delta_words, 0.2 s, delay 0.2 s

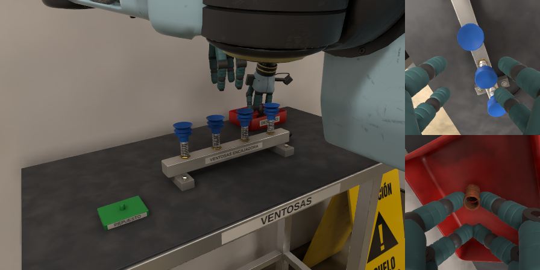R 159 292 955, -16 95 26, 13 28 -95, 10, tips 19 -14 131, 19 13 130, -19 6 127, -19 -6 127. L 45 128 647, 0 100 1, -15 -1 99, 50, tips 19 33 131, 19 -33 131, -19 -32 131, -19 32 131. Base. Camera 333, -2 36 93, 100 5 0

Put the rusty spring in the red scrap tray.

R away 1 tipaway 0 close 10t500506498i500491496m500495498r500505498 L left 8 up 4 near 4 tipaway 0 close 1t500500500i500500500m500499500r500500500 B500500500
